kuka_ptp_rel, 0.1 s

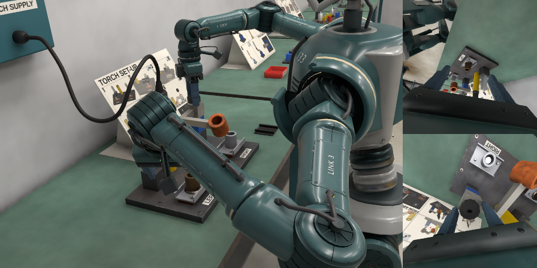R joints 104 29 -97 91 -78 90 -158, 484 -109 1044, 0 0 -100, -64 77 0, 54. L joints 134 108 -114 126 117 -88 -47, 303 338 1065, 18 -55 -82, 95 31 0, 89. Torso joints 410. Base. Camera -48 914 1460, 41 -81 -42, -91 -42 -7

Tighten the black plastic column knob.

; hold
